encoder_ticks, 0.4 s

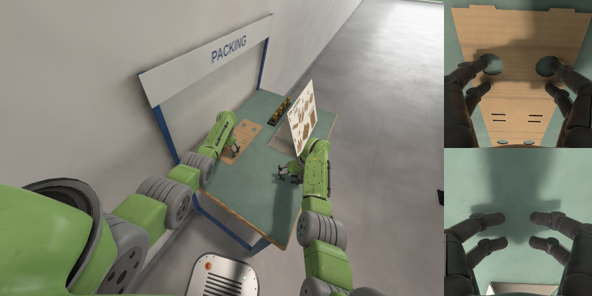R joints 5 7 53 38 146 122 45, 572 -209 26, 0 14 -99, 2 99 14, 28, tips 18 -22 131, 18 22 131, -18 22 131, -18 -22 131. L joints -6 50 0 41 34 -102 -74, 690 127 17, 10 -5 -99, 36 93 -1, 82, tips 18 50 147, 18 -48 147, -18 -48 147, -18 49 147. Torso joints 756. Base. Head 14 50. Camera 111 18 748, 62 16 -77, 24 -97 0
2110,2123,2655,2479,3713,3432,2559,28,18,-22,131,18,22,131,-18,22,131,-18,-22,131,1983,2615,2043,2519,2435,884,1208,82,18,50,147,18,-48,147,-18,-48,147,-18,49,147,756,0,0,2048,2209,2620

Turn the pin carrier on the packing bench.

2110,2123,2654,2479,3712,3433,2560,29,18,-23,131,18,23,131,-18,23,131,-18,-23,131,2002,2405,2151,2731,2515,722,1243,97,19,52,147,18,-60,147,-18,-50,147,-18,51,147,756,0,0,2048,2209,2620
